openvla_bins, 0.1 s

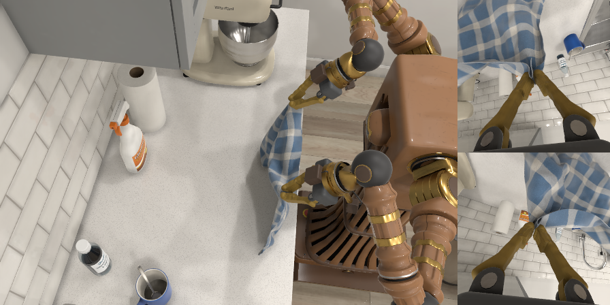R 170 -130 1037, -66 41 63, 5 86 -51, 1. L 133 90 907, -63 28 72, -20 84 -50, 2. Camera 1118, 0 -51 -86

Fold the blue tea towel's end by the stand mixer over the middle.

119 131 136 128 129 126 0 119 131 135 129 129 128 12
